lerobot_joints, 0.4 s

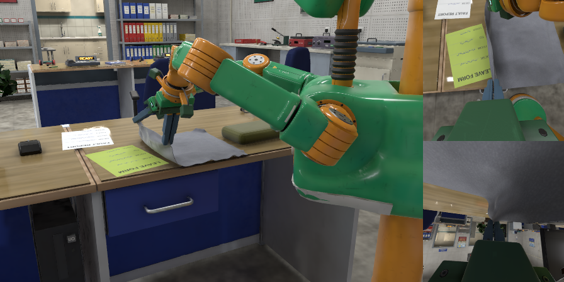R joints 108 24 -121 65 -127 51 85, 635 -229 209, 81 -29 -51, 35 94 2, 2. L joints 120 9 -108 77 112 -60 20, 452 -47 210, 33 -31 -89, -70 -71 -2, 2. Torso joints 579. Camera 67 771 476, 30 -91 -29, -95 -31 -1
{"right_j1.pos": 107.7, "right_j2.pos": 24.2, "right_j3.pos": -121.4, "right_j4.pos": 65.3, "right_j5.pos": -126.8, "right_j6.pos": 51.4, "right_j7.pos": 85.1, "right_grip.pos": 3, "left_j1.pos": 120.3, "left_j2.pos": 8.9, "left_j3.pos": -107.8, "left_j4.pos": 77.2, "left_j5.pos": 111.9, "left_j6.pos": -60.3, "left_j7.pos": 20.4, "left_grip.pos": 2, "t1.pos": 579.3}

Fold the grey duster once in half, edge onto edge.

{"right_j1.pos": 119.2, "right_j2.pos": 33.1, "right_j3.pos": -119.6, "right_j4.pos": 73.6, "right_j5.pos": -112.7, "right_j6.pos": 65.7, "right_j7.pos": 76.5, "right_grip.pos": 0, "left_j1.pos": 127.8, "left_j2.pos": -0.1, "left_j3.pos": -101.6, "left_j4.pos": 76.5, "left_j5.pos": 115.5, "left_j6.pos": -65.8, "left_j7.pos": 30.4, "left_grip.pos": 0, "t1.pos": 579.8}
